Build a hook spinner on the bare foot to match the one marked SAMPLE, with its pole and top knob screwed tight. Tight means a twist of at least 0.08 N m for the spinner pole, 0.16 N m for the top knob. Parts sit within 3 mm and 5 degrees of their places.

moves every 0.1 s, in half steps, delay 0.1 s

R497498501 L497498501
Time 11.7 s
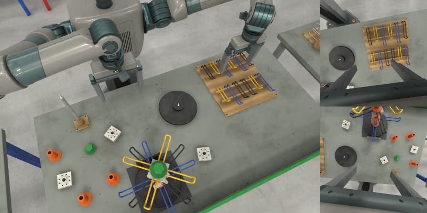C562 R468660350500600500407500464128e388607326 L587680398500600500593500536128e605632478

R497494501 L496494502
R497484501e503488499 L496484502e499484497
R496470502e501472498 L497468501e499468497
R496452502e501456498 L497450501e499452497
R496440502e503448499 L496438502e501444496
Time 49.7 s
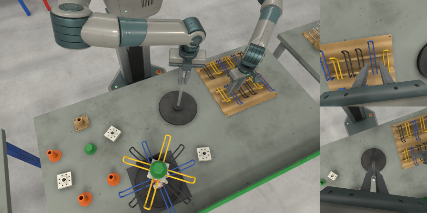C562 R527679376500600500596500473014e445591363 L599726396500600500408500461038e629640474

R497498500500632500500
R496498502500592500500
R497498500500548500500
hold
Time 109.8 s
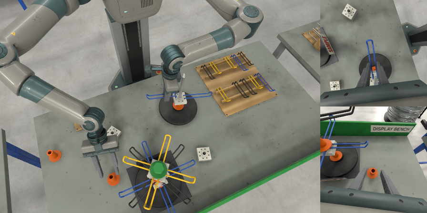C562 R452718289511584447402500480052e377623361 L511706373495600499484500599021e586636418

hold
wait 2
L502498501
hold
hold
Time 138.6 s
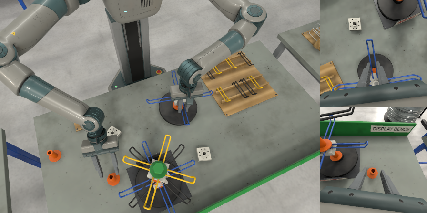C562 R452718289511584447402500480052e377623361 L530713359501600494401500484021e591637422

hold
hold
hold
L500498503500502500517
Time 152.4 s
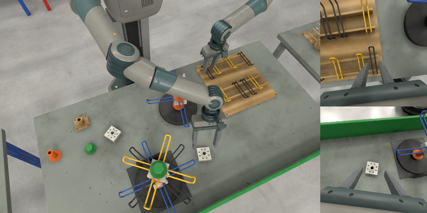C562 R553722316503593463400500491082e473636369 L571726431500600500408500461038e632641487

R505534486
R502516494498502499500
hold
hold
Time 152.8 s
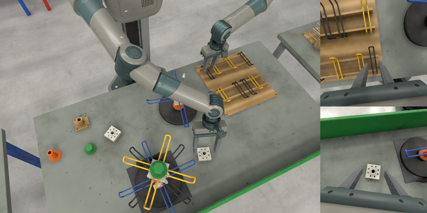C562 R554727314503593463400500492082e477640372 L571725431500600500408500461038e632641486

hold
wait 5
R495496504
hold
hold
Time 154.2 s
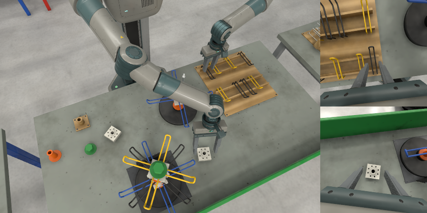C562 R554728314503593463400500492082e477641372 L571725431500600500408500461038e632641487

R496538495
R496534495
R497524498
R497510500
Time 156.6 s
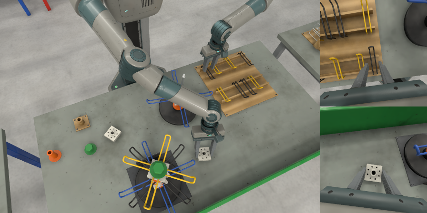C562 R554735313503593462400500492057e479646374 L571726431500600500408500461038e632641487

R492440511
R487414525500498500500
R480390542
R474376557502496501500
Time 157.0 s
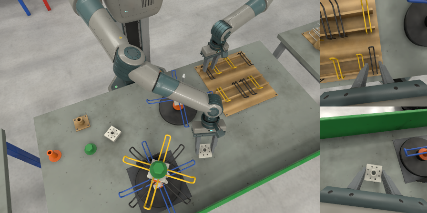C562 R553723316503592462400500491057e472636368 L571726431500600500408500461038e632641487

R468370568503496500500
R465368573e449398475
R465366573502496501500
R465368576
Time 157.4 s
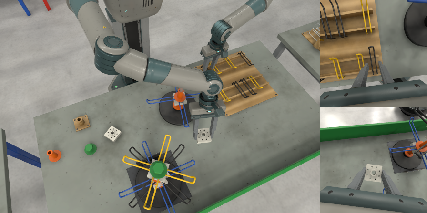C562 R548700328505592462401501489057e462618363 L571726431500600500408500461038e632641487

R464372578502496501500
R462378584
R459384588502496501500
R456392596502496501500
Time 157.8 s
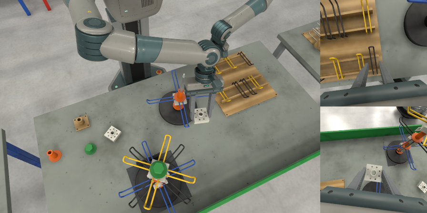C562 R542679342506592462401501487057e454602363 L571726431500600500408500461038e632641487

R453404604502496501500
R451414610502496501500
R448424618e476434517
R449434616502496501500e480438520
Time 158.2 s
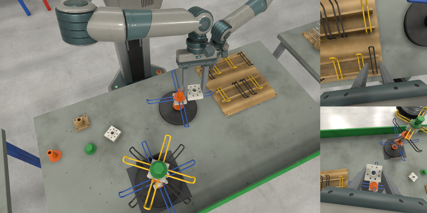C562 R534664360507592462401501484057e448589365 L571725431500600500408500461038e632641487

R453456599
R464478578
R476498547
R488506523
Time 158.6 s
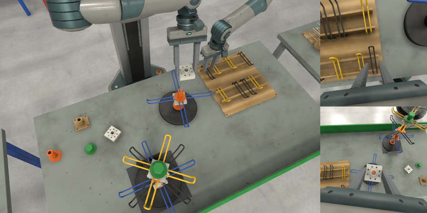C562 R528659374507592462401501483057e445583367 L571725431500600500408500461038e632641487

R494508508502500501500
hold
hold
hold
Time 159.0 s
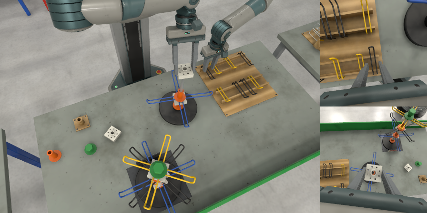C562 R527660375506593463401500483057e446583367 L571725431500600500408500461038e632641487

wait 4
R499502502
R499508502
R499520502
R499530502
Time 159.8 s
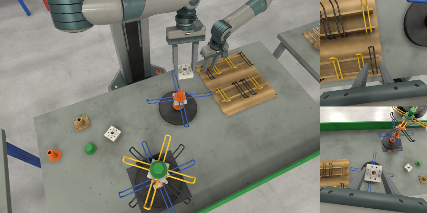C562 R527662375506593463401500483057e446584366 L571725431500600500408500461038e632641487

R497540500
R497548500
R497566500
R497580500
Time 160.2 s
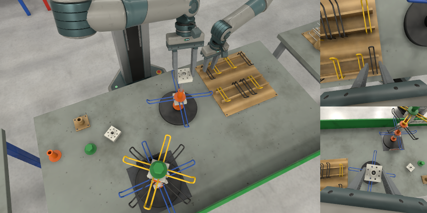C562 R528670375506593463401500483057e448589365 L571725431500600500408500461038e632641487

R496592502
R496594502
R498584503e517550490
R499566502
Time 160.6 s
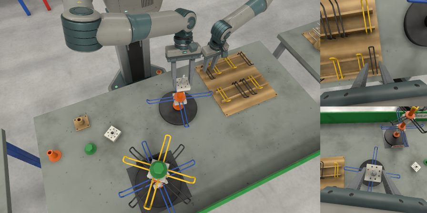C562 R528687375506593463401500483057e451599362 L571726431500600500408500461038e632641487

R497542500
R496524502
hold
hold
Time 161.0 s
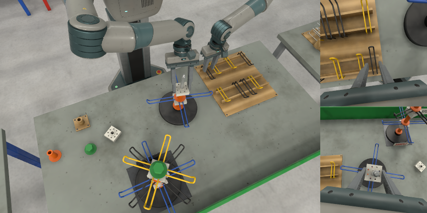C562 R528693375506593463402500483057e452603362 L571725431500600500408500461038e632641487

hold
hold
R497498500500500500525
hold
hold
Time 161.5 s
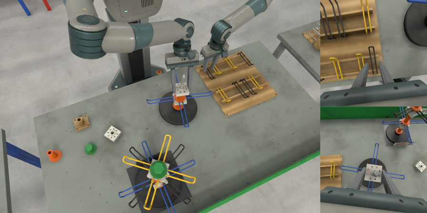C562 R527693375506593463402500483082e452603362 L571725431500600500408500461038e632641487

hold
R498494503 L497502500
R497482508 L497510500
R490468517 L497522500
R476456530502502501500 L498534503
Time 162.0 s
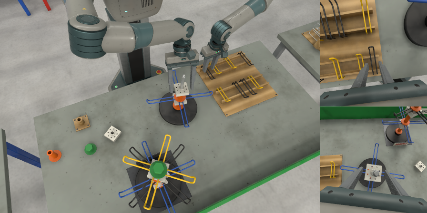C562 R527691375506593463401500483082e452601362 L571727431500600500408500461038e632642486

R450460538504506501500 L498536503
R421476542506510502500 L497528500
R393496529507512500500 L497518500
R375510506509516501500
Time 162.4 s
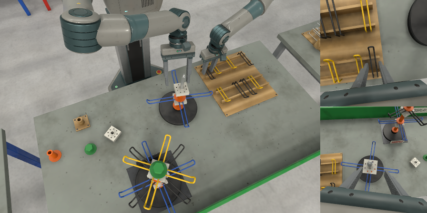C562 R518686381505594465401500486082e445597361 L571733431500600500408500461038e631645486

R365518479510518500496e378514474 L497502500500500500462
R360522459512518501500e354518477
R360524449512516501500e340522483
R359524443510516503500e337526494
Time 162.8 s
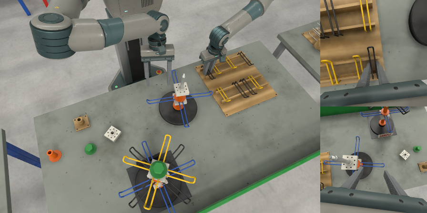C562 R496689377502595470400501496078e421600357 L571733431500600500408500461021e631645486

R360522441509518501497e336530505
R360522441509518501500e335530517
R362522442510518500500e334532529
R360522441510518500500e340534541
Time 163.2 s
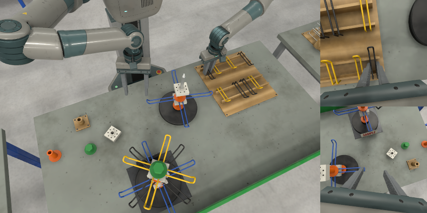C562 R472693367499597476400500506075e391605359 L571733431500600500408500461021e631645486

R361522440510518500497e346538550
R364524439507518500500e359536556
R365526438507518500497e372536561
R369528436508518499500e388534563
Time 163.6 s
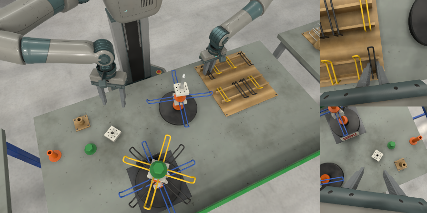C562 R448697356497598482401500517069e365611369 L571733431500600500408500461021e631645486

R371530432508516499497
R374532429508516499500
R376536426508516499496
R378540423508518499500
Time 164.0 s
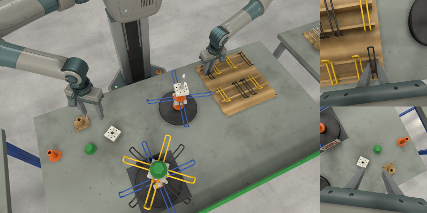C562 R426703344497599488404500527062e348618379 L571733431500600500408500461021e631645486

R382542420508518499497
R383542419507518497500e473520525
R385542420507518497496e485514514
R385540420507518497500e494514505
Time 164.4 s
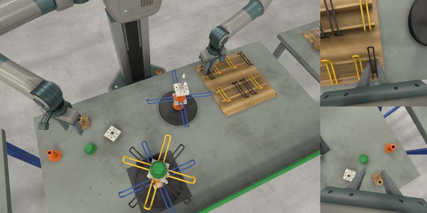C562 R405711329498600495407500537055e342622385 L571733431500600500408500461021e631645486

R393538426507516497497e502514497
R405534434504514498500e511510488
R427526448503510500500e511510488
R450516464501508498500e512510487 L500498503
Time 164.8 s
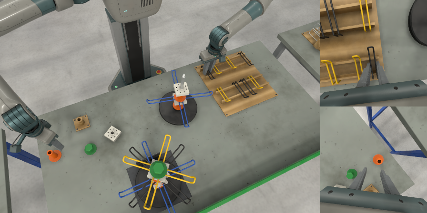C562 R387718316500600499411500545052e342624384 L570733430500600500408500461021e631645486

R472508480500504500500
R486502492
R497498498
hold
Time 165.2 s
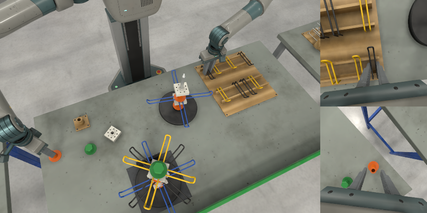C562 R382720313500600500412500547052e343625384 L570733431500600500408500461021e631645486

hold
hold
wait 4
R503498502
R505498503
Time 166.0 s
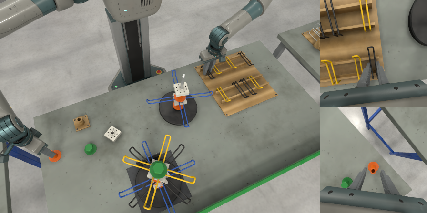C562 R382720312500600500412500547052e343625383 L570733431500600500408500461021e631645486

hold
hold
hold
L500488503
L500474500
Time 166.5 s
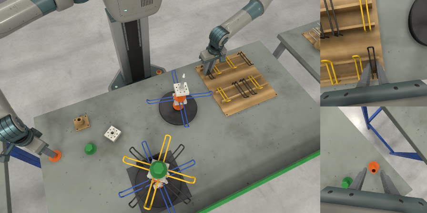C562 R383720313500600500412500547052e343625383 L570733431500600500408500461021e631645486

L494450491500492500500
L488432476500480500500
L473420451500462500500
L461416428500446500500e480468412
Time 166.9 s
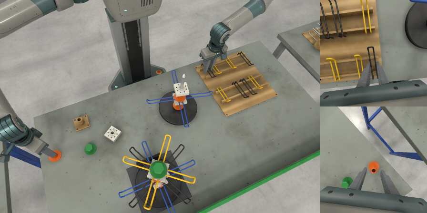C562 R383720313500600500412500547052e343625383 L569725428500600500411500454021e631641483

L450416408500432500500e469464389
Re506498495 L446414400500424500500
L444414396498422499500
L444414396498420499500
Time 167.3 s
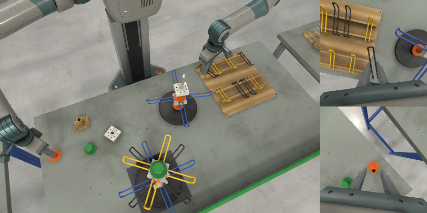C562 R382720312500600500412500547052e343625383 L561710412500600500436500423021e625635464

R500496503 L444416396498420499500
L444414396500420500500
L446416397500422500500
L447422403498426499500
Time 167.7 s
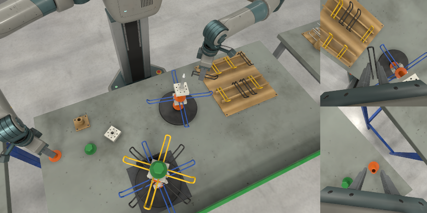C562 R382720312500600500412500547052e343624383 L551695393500600501479501402021e615628445

L457444422498438499500
L468468442497454500500
L483490468497474500500
L495504487497488500500
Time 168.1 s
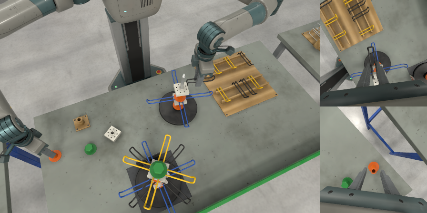C562 R382720312500600500412500547052e343624383 L544687380501600501515501401021e607624436

hold
hold
hold
hold
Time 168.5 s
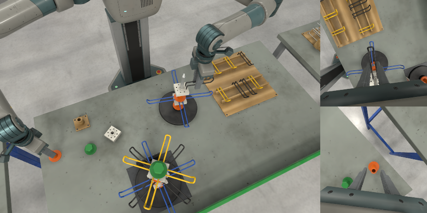C562 R382720312500600500412500547052e343624383 L544688378500600500518500402021e607624435

hold
hold
L502498504
hold
L502498504
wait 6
L500500503
L500504503
L500506503
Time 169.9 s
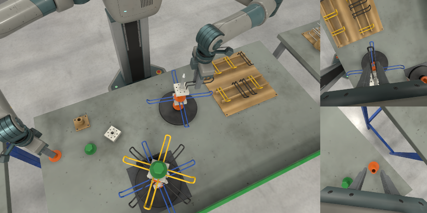C562 R382720312500600500412500547052e343624383 L544688379500600500517500402021e607625436

L500508503
L502510504
L502512504
L502512504
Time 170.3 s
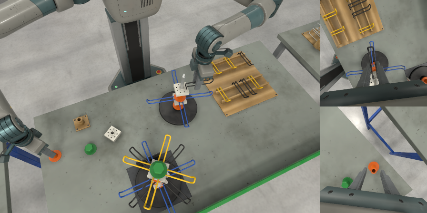C562 R382720312500600500412500547052e343624383 L544690379501600500517500402021e607626436

L500510503
L500510503
L500510503
L500512503
